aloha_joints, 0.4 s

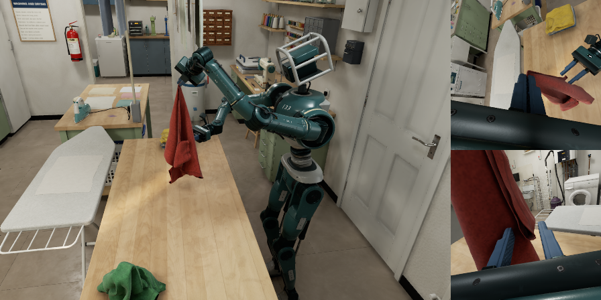R joints 73 37 -90 106 159 38 -82, 595 -18 1149, 85 53 -4, 53 -85 0, 38. L joints 107 17 -49 50 95 -88 -77, 605 63 1451, 37 -70 -62, -73 19 -65, 2. Torso joints 497. Base. Camera 662 1352 1790, -17 -87 -46, -98 18 2
[1.865, 0.295, -0.858, 0.874, 1.656, -1.528, -1.346, 0.02, 1.274, 0.650, -1.578, 1.851, 2.777, 0.664, -1.432, 0.35, 0.497, 0.000, 0.000, 0.000]

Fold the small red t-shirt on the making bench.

[1.865, 0.295, -0.858, 0.875, 1.656, -1.527, -1.344, 0.00, 1.274, 0.649, -1.578, 1.851, 2.777, 0.664, -1.432, 0.00, 0.497, 0.000, 0.000, 0.000]
